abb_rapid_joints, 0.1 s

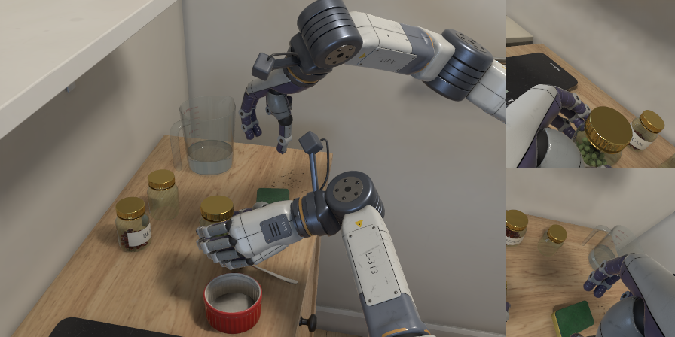R joints 116 5 -86 53 -110 106 -102, 662 -55 226, 0 0 -100, 80 -60 0, 52, tips 15 15 124, 24 81 125, 6 82 125, -10 40 65, -21 39 59. L joints 83 24 -72 96 21 -84 140, 716 47 116, 71 -49 -51, -58 -82 -1, 51, tips 16 -14 125, 20 -81 125, 4 -80 125, -12 -75 121, -28 -75 109. Torso joints 455. Camera 508 717 656, 19 -83 -53, -97 -22 0
T_ROB_R: MoveAbsJ [116.1,4.6,-85.9,53.4,-110.3,105.8,-102.4], vmax, fine, tool0;
T_ROB_R: g_MoveTo 51.6;
T_ROB_R: Set_thumb [15.0,14.8,124.4];
T_ROB_R: Set_index [23.6,81.2,125.5];
T_ROB_R: Set_middle [6.2,81.7,125.3];
T_ROB_R: Set_ring [-10.0,40.2,65.1];
T_ROB_R: Set_little [-21.4,39.0,58.7];
T_ROB_L: MoveAbsJ [82.5,24.0,-72.3,95.7,20.9,-83.7,140.4], vmax, fine, tool0;
T_ROB_L: g_MoveTo 51.2;
T_ROB_L: Set_thumb [16.4,-14.1,124.5];
T_ROB_L: Set_index [20.2,-80.5,125.3];
T_ROB_L: Set_middle [4.0,-80.1,125.5];
T_ROB_L: Set_ring [-12.3,-74.9,121.5];
T_ROB_L: Set_little [-27.9,-75.1,109.3];
Set_torso [455.0];

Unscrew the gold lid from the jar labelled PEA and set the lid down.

T_ROB_R: MoveAbsJ [117.7,0.1,-92.7,52.5,-104.5,107.7,-90.3], vmax, fine, tool0;
T_ROB_R: g_MoveTo 60.3;
T_ROB_R: Set_thumb [14.6,9.0,124.6];
T_ROB_R: Set_index [23.6,84.0,125.5];
T_ROB_R: Set_middle [6.8,84.8,125.8];
T_ROB_R: Set_ring [-10.0,40.3,66.1];
T_ROB_R: Set_little [-21.1,39.1,59.3];
T_ROB_L: MoveAbsJ [82.6,19.6,-74.1,102.4,18.2,-98.4,147.5], vmax, fine, tool0;
T_ROB_L: g_MoveTo 36.6;
T_ROB_L: Set_thumb [19.3,-58.3,109.3];
T_ROB_L: Set_index [20.1,-53.4,119.3];
T_ROB_L: Set_middle [4.7,-63.8,121.1];
T_ROB_L: Set_ring [-12.3,-70.3,120.6];
T_ROB_L: Set_little [-27.9,-75.5,109.3];
